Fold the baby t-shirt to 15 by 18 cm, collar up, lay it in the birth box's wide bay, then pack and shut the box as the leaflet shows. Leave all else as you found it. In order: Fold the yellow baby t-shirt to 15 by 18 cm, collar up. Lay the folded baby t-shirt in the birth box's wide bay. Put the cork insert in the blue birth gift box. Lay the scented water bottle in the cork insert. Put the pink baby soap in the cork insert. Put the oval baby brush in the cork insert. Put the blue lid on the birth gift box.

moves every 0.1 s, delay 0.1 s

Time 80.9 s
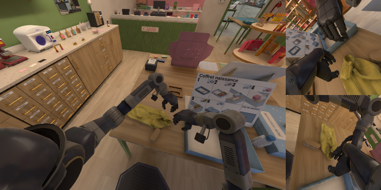C548 R550626307500600500436500577026t515527624i521568625m504569625r488568622l472570609e585627236 L540633340500600500408500538030t515476624i521430625m504430625r488430622l472428609e460610310 E514548

R492501503500501500500t501514496i500492498m500496499 L472491513
R489501504t500502500i500499500m500499500 L469491513
R488501505500501500500t499494502i500503501 L468492513
R487502506t499490503 L468493513
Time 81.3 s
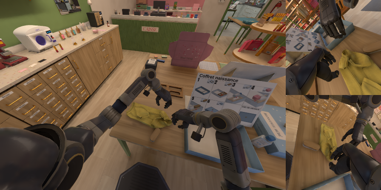C548 R546627309500600500437500578015t515535622i521563624m504566625r488568622l472570609e585627238 L528629346500600500408500538030t515476624i521430625m504430625r488430622l472428609e454609311 E514548

R485504508500501500500t500494501 L468493512
R484505510500502500500i500501500 L467494511e483496503
R482505512500502500500 L466496512
R480506517501503500500 L463497513
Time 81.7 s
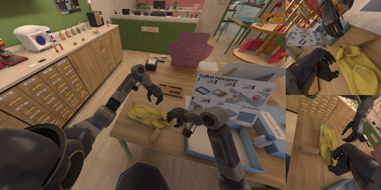C548 R540629313500600499439501579026t515526624i521567626m504567625r488568622l472570609e585626243 L513627352500600500408500538030t515476624i521430625m504430625r488430622l472428609e447609312 E514548

R477509522501503500500 L462497513
R476512523500503500500 L465497513
R477515522 L471497511
R481516519501501500500e497497513 L481497506
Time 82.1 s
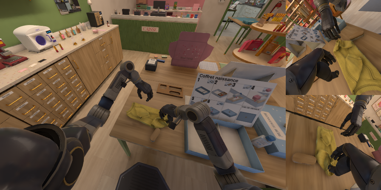C548 R530633323501600499442501582026t515526624i521567626m504567625r488568622l472570609e584624252 L498626358500600500408500538030t515476624i521430625m504430625r488430622l472428609e441607312 E514548

R486515515e498498509 L490498502
R492513510e497500504 L496499499
R495510506e497501501 L498499499
R498505502e499501500
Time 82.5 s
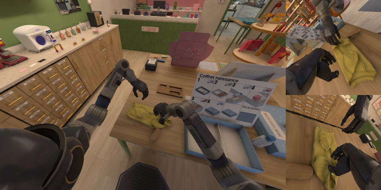C548 R524640329501600499443501582026t515526624i521567626m504567625r488568622l472570609e582624254 L494625359500600500408500538030t515476624i521430625m504430625r488430622l472428609e440607312 E514548

hold
R500500499
hold
hold
hold
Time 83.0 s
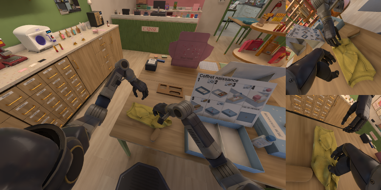C548 R524641329501600500443500582026t515526624i521567626m504567625r488568622l472570609e582624254 L494625359500600500408500538030t515476624i521430625m504430625r488430622l472428609e440607312 E514548

R501499499
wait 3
R500501500500501501500
R499504501
R498507502
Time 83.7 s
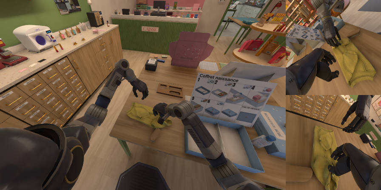C548 R524641330500600500443500582026t515526624i521567626m504567625r488568622l472570609e582624254 L494625359500600500408500538030t515476624i521430625m504430625r488430622l472428609e440607312 E514548

R497509503
R499511502
R500511501
R500510499
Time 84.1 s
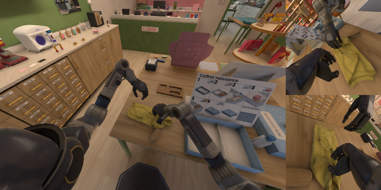C548 R523646331500600500443500582026t515526624i521567626m504567625r488568622l472570609e581625253 L494625359500600500408500538030t515476624i521430625m504430625r488430622l472428609e440607312 E514548

R499509498
R499507499
R500505500
hold
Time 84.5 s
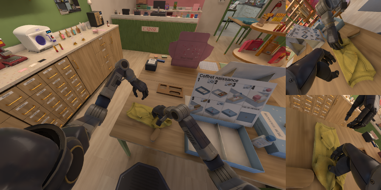C548 R523649331500600500443500582026t515526624i521567626m504567625r488568622l472570609e580626251 L494625359500600500408500538030t515476624i521430625m504430625r488430622l472428609e440607312 E514548

hold
hold
Rt500505500i500494500m500496501r500494500l500495500
hold
R500500499i500494500m500495500r500494500l500495500
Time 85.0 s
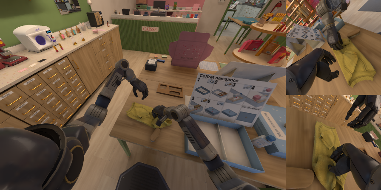C548 R523650331500600500443500582019t515529624i521563626m504564626r488563622l472566609e580626251 L494625359500600500408500538030t515476624i521430625m504430625r488430622l472428609e440607312 E514548

Rt500504500i500494500m500494500r500494500l500495500
Rt500504500i500494500m500494500r500494500l500495500
Rt500504500i500494500m500495500r500494499l500495500
Rt500504500i500493500m500494500r500494499l500494500
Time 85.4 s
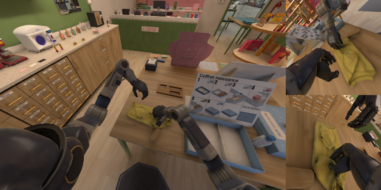C548 R523650331500600500443500582008t515534624i521556626m504557626r488556622l472561609e580627251 L494625359500600500408500538030t515476624i521430625m504430625r488430622l472428609e440607312 E514548

Rt500504500i500493499m500494499r500494500l500494500
Rt500505500i500492498m500494499l500494500
Rt500505500m500494500r500495500l501494500
Rt500506500r500496500l501494500
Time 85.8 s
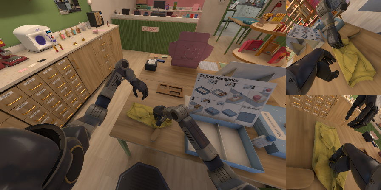C548 R523650331500600500443500582000t515536625i521551626m504551625r488550622l472553610e580627251 L494625359500600500408500538030t515476624i521430625m504430625r488430622l472428609e440607312 E514548

Rt500507500m500496500
Rt501515495i499492497m500496498
Rt503528487i498484493m501492495
Rt505540478i497477489m501488493
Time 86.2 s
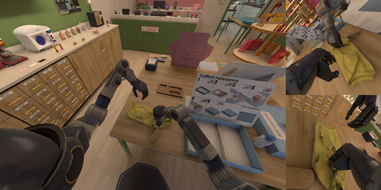C548 R523650331500600500443500582000t515538625i521551626m504549626r488547622l473549609e580627251 L494625359500600500408500538030t515476624i521430625m504430625r488430622l472428609e440607312 E514548

R500499498
R501497498
R502495497
R503491496
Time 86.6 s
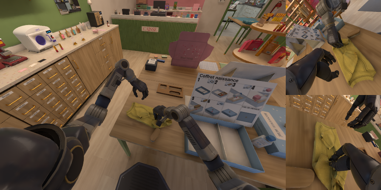C548 R524649331500600500443500582000t515539625i521550626m507549626r488547622l473549609e580627251 L494625359500600500408500538030t515476624i521430625m504430625r488430622l472428609e440607312 E514548

R505489494
R506489494
R505489493
R505490494
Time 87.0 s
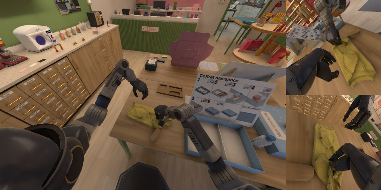C548 R526644329500600500443500582000t515539625i521550626m507549626r488547622l473549609e581626250 L494625359500600500408500538030t515476624i521430625m504430625r488430622l472428609e440607312 E514548

R505492495
R504494497500500499500
R503496498
R502498498
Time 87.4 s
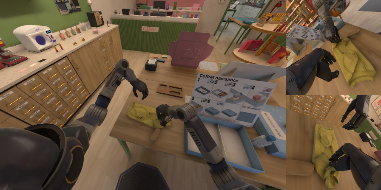C548 R528642327501600500443500582000t515539625i522550626m507549626r488547622l473549609e582626250 L494625359500600500408500538030t515476624i521430625m504430625r488430622l472428609e440607312 E514548

hold
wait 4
R503498497500501500500
R506496495
R508494491501503501500
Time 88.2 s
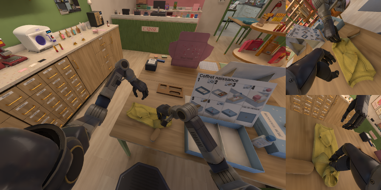C548 R529641327501600500444501583000t515539625i522550626m507549626r488547622l473549609e582626249 L494625359500600500408500538030t515476624i521430625m504430625r488430622l472428609e440607312 E514548

R510492488501504501500e501503489
R510493486500505500500
R510496486499505500500
R510499485499506500500
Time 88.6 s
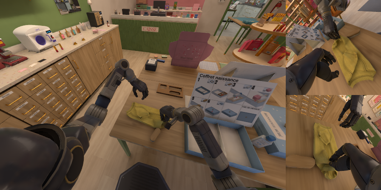C548 R533638322500600501449499586000t515540625i522550626m507549626r488547622l473549609e581628243 L494625359500600500408500538030t515476624i521430625m504430625r488430622l472428609e439607312 E514548

R509500485500508500500
R508500484500509500500
R506501483500510499500
R505503483500510499500
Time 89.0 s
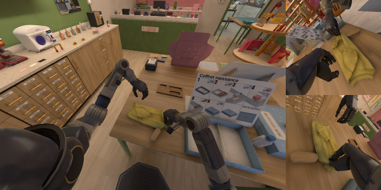C548 R537638316499600500460499592000t515540625i522550626m507549626r488547622l473549609e572633233 L494625359500600500408500538030t515476624i521430625m504430625r488430622l472428609e440607312 E514548

R503504483500508500500
R501506483500507500500
R499506485500506500500e430500476
R498504489e446495485
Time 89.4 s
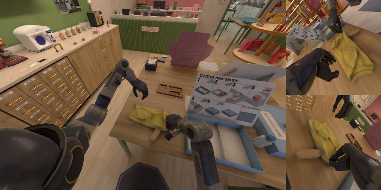C548 R538640309499600501472499596000t515540625i522550626m507549626r488547622l473549609e546635221 L494625359500600500408500538030t515476624i521430625m504430625r488430622l472428609e439607312 E514548

R499503492499502499500e466493490
R500502495e484496495
Re497499498
hold
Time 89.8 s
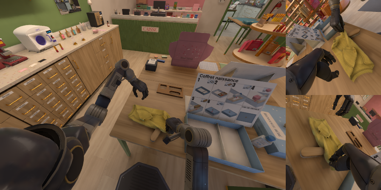C548 R537642306500600500475500597000t515540625i522550626m507549626r488547622l473549609e537633219 L494625359500600500408500538030t515476624i521430625m504430625r488430622l472428609e440607312 E514548

R501500499
hold
hold
hold
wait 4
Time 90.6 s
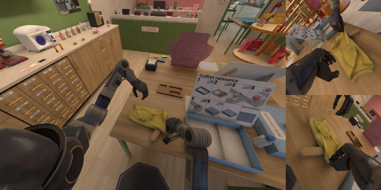C548 R537642306500600500475500597000t515540625i522550626m507549626r488547622l473549609e537633219 L494626359500600500408500538030t515476624i521430625m504430625r488430622l472428609e440607312 E514548

hold
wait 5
L502499498r500501500l500501500
L507500497t500497500i500501500m500501500r500502500l500502500
L515500495501500500500t501487497i500506499m500503499
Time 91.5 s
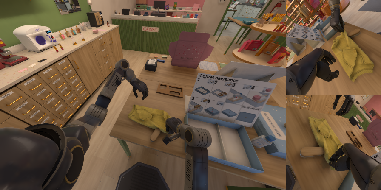C548 R537642306500600500475500597000t515540625i522550626m507549626r488547622l473549609e537633219 L494625359500600500408500538030t515476624i521431625m504430625r488431622l472429609e440607312 E514548

L525500492t500496500i500501500m500501500
L532501488t501487497i499507499m500504499
L535502486t500502500i500500501m500500501
L535503486t500506502i500499501
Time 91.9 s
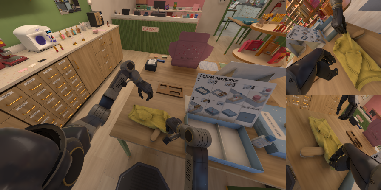C548 R537642306500600500475500597000t515540625i522550626m507549626r488547622l473549609e537633219 L506626356500600501408499538015t516465622i521436624m504434624r488432622l472430609e446608312 E514548

L533504487t499510502
L532505488i500498500
L532506487t500502500e512500501
L532507485
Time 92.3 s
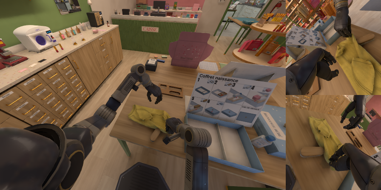C548 R537642306500600500475500597000t515540625i522550626m507549626r488547622l473549609e538633219 L520628350500600501408499538026t515474624i521433625m504433626r488432622l472430609e452609312 E514548

L531507484
L529509483500501499500
L526509485
L523509487
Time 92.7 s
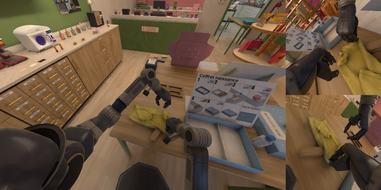C548 R537642306500600500475500597000t515540625i522550626m507549626r488547622l473549609e538633219 L534632344500600500408500539026t515474624i521433625m504433626r488432622l472430609e458609311 E514548

L517507490
L510504493
L505501497
L501500499
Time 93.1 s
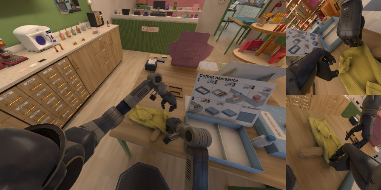C548 R537642306500600500475500597000t515540625i522550626m507549626r488547622l473549609e538633219 L540635340500600500408500539026t515474624i521433625m504432626r488432622l472430609e461610310 E514548

hold
hold
Re504500499
Re512502499
Re517503500
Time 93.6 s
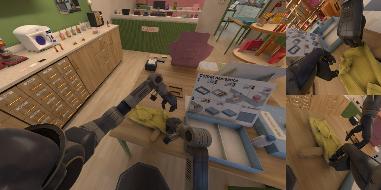C548 R537642306500600500475500597000t515540625i522550626m507549626r488547622l473549609e540634219 L541635340500600500408500539026t515474624i521433625m504433626r488432622l472430609e461610310 E514548

Re517503501
Re514503501
Re512502501
Re510501501
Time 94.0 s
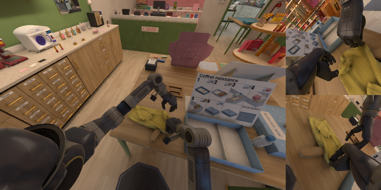C548 R537642306500600500475500597000t515540625i522550626m507549626r488547622l473549609e545634219 L540635340500600500408500539026t515474624i521433625m504433626r488432622l472430609e461610310 E514548

R499499499501500500500 L500499496500498500500
R499499498502500501500 L499500492500495500500
R499500497504500501500e489498490 L498502488500491500500
R499500496505500501500e482495484 L497503485500487500500
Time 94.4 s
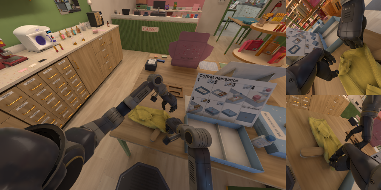C548 R537642306499600502475498597000t515540625i522550626m507549626r488547622l473549609e543634216 L540635338500600500406500534026t515474624i521433625m504433626r488432622l472430609e459613307 E514548

R500500496506500501500e476492481 L497505484500486500500
R501500496508500502500e473490480 L497506484500488500500
R501500496509500502500e472487478 L497509486500490500500
R500501496510500502500e475484476 L498510487500491500500
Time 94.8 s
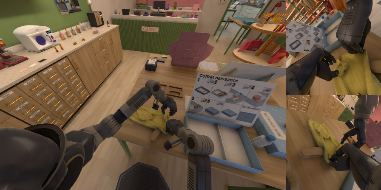C548 R537642305496599512475487596000t515540625i522550626m507549626r488547622l473549609e532629207 L539637332500600501401500515026t515474624i521433625m504432626r488432622l472430609e456620300 E514548

R500501496509500502500e485486478 L499513490500493500500
R501501496506500501500e495492485 L500515494500496500500
R501500497503500501500e499497492 L500515498
R500500499 L500515499
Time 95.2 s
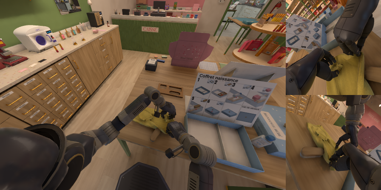C548 R538642305494597523475476594000t515540625i522550626m507549626r488547622l473549609e528625200 L539644329500600500400500506026t515474624i521433625m504433626r488432622l472430609e454624295 E514548

L499512499
L499508499
L499504499
hold
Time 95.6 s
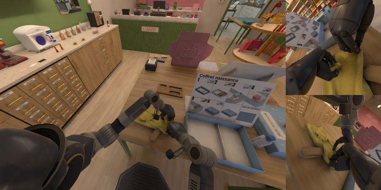C548 R538642305494597523476476594000t515540625i522550626m507549626r488547622l473549609e528625200 L539648329500600500400500506026t515474624i521433625m504433626r488432622l472430609e454625293 E514548

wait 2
L500499499
Lt500497500i500503500m500504500r500504500l500503500
Lt500495500i500505500m500506500r500506500l500505500
Li500505500l500505500
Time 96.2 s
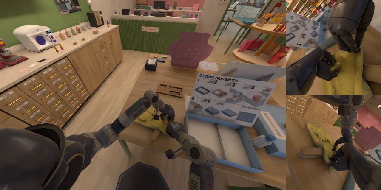C548 R537642305494597523476476594000t515540625i522550626m507549626r488547622l473549609e528625200 L539649329500600500400500506021t515471624i521435625m504436626r488436622l472433609e454625293 E514548

Lt500496500i500505500m500506500r500506500l500505500
Lt500496500i500505500m500506500r500506500l500505500
Li500505500m500506500r500506500l500505500
Lt500496500i500505500m500506500r500506500l500505500
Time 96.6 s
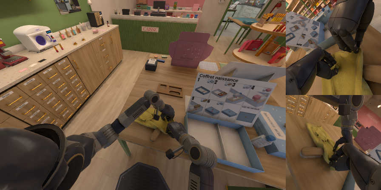C548 R537642305494597523476476594000t515540625i522550626m507549626r488547622l473549609e528625200 L539649329500600500400500506009t515467624i521441626m504443626r488443622l472439609e454625293 E514548

Lt500496500i500505500m500506500r500506500l500505500
Lt500496500i500506500m500506500r500506500l500505500
Lt500496500i500506499m500506499r500506499l501505500
Lt500496500i500506499m500505499r500505499l501505500
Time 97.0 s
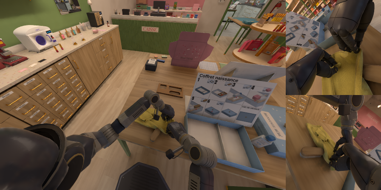C548 R537642305494597523476476594000t515540625i522550626m507549626r488547622l473549609e528625200 L539649329500600500400500506000t515463625i521447626m504450626r488450622l472445609e454625293 E514548

Lt500494500i500506499l500505500
Lt500493500l500504500
Lt500490497m501504498
Lt502475490i498512495m501508496
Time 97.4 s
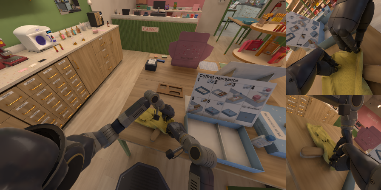C548 R537642305494597523476476594000t515540625i522550626m507549626r488547622l473549609e528625200 L539649329500600500400500506000t515463626i522449626m504452626r488453621l472450609e454625293 E514548

Lt504463481i497520491m501511494
L500497500t505459478i497522489m501511494
L500494500500499500500
L501491501i497521490
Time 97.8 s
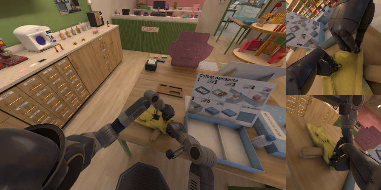C548 R537642305494597523476476594000t515540625i522550626m507549626r488547622l473549609e528625200 L539647329500600500400500506000t516462625i522450626m506453626r488453621l472451609e454625294 E514548

L502489503500500501500t504460479
L503489505500502501500
L504490507500504500500
Rt505537480 L505491507500505500500
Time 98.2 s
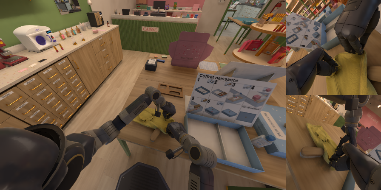C548 R537642305494597523476476594000t515540625i522550626m507549626r488547622l473549609e528625200 L540643331500600500400500509000t515462625i521450626m506453626r488453621l472451609e456622298 E514548

L506492505500505500500
L505493504500505500500
L504495503500504499500
hold
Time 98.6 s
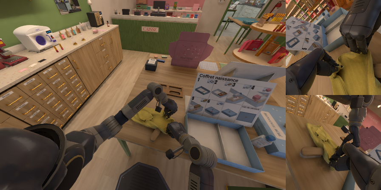C548 R537642305494597523476476594000t515540625i522550626m507549626r488547622l473549609e528625200 L542640334500600500401500516000t515462625i521450626m506453626r488453621l472451609e458618302 E514548

hold
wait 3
L501499500
L503498502500501500500
L505497504500502500500
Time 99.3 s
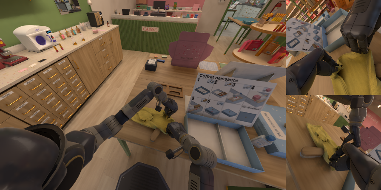C548 R537642305494597523476476594000t515540625i522550626m507549626r488547622l473549609e528625200 L543640334500600500401500516000t515462625i521450626m506453626r488453621l472451609e459617303 E514548

L508496508500503500500
L511496511500504500500
L513497511500505500500
L513498511500505500500
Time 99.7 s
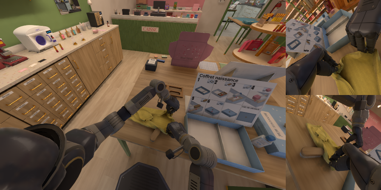C548 R537642305494597523476476594000t515540625i522550626m507549626r488547622l473549609e528625200 L547639338500600500402500521000t516462625i521450626m506453626r488453621l472451609e463612307 E514548

L511499511500505500500
L510500512500504500500
L509502512501504500500
L509504511501505499500
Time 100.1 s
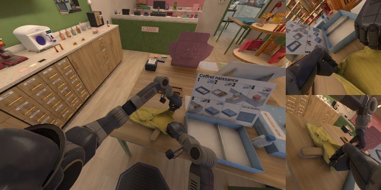C548 R537642304494597523476476594000t515540625i522550626m507549626r488547622l473549609e528625200 L552639344499600499404500528000t516462625i521450626m506453626r488453621l472451609e469606311 E514548

L508506511500504500500
L507506509500503500500
L504505507501503500500
L502504504
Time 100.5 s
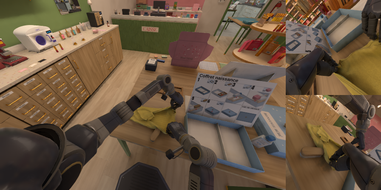C548 R537642304494597523476476594000t515540625i522550626m507549626r488547622l473549609e528625200 L555642348499600500406500534000t516462625i521450626m506453626r488453621l472451609e474601313 E514548

L501502501
hold
hold
hold
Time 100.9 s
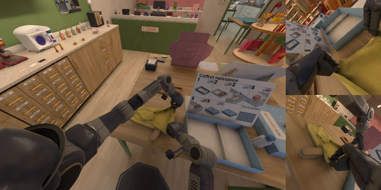C548 R537642304494597523476476594000t515540625i522550626m507549626r488547622l473549609e528625200 L556643349499600500406499535000t516462625i521450626m506453626r488453621l472451609e475601313 E514548

hold
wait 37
R499502500 L499501498
R499504501499500499500 L498504497500501499500
R500505502498500499500 L497506495
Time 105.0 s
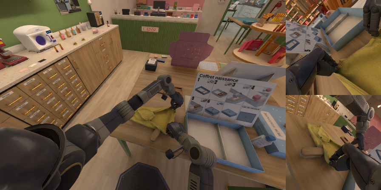C548 R537643305494597523475477594000t515540625i522550626m507549626r488547622l473549609e528625200 L556644349500600500406500535000t516462625i521450626m506453626r488453621l472451609e474602313 E514548

R501506504498500499500 L497506492
R502505506498500499500 L497504490
R503503508 L496502489
R503502509499500500500 L496501489
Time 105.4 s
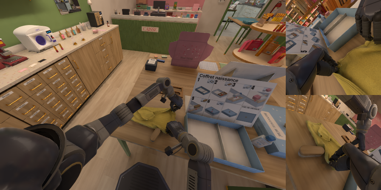C548 R538646308495598520475480595000t515540625i522550626m507549626r488547622l473549609e531628204 L555646345500600500406500535000t516462625i521450626m506453626r488453621l472451609e472606311 E514548

R503502510499500500500 L497502489
R503503511499500500500 L498502488
R503503510499500500500 L498503489e493506497
R502503508 L497504490e493505498
